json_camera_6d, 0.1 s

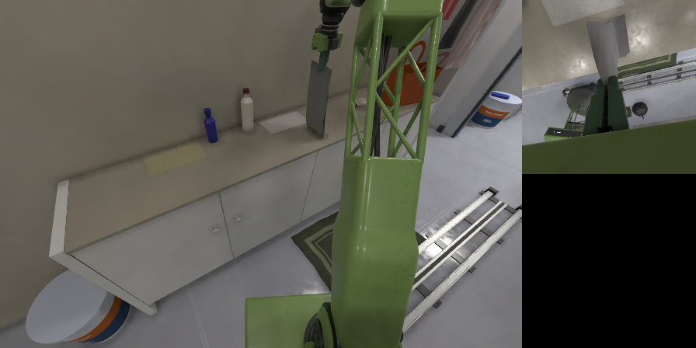R 255 -430 887, 1 70 72, 86 -37 34, 2. Base. Camera 647, 0 -70 -72
{"arm": {"position": [0.255, -0.430, 0.887], "rotation": [-0.502, -0.615, 0.608, 0.865, -0.369, 0.341], "gripper": 0.002}, "base": [0.000, 0.000, 0.000]}

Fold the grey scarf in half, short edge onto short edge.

{"arm": {"position": [0.216, -0.389, 0.898], "rotation": [-0.498, -0.619, 0.608, 0.866, -0.388, 0.315], "gripper": 0.000}, "base": [0.000, 0.000, 0.000]}
